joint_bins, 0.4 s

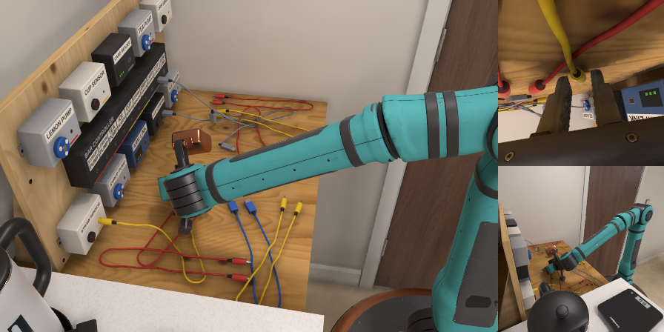R joints 23 -1 121 -65 52 102, 568 -383 20, 7 -80 -59, 100 9 0, 22. Camera 555 428 738, -13 -75 -65, -98 18 -1

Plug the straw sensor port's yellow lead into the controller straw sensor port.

128 128 128 128 128 129 50
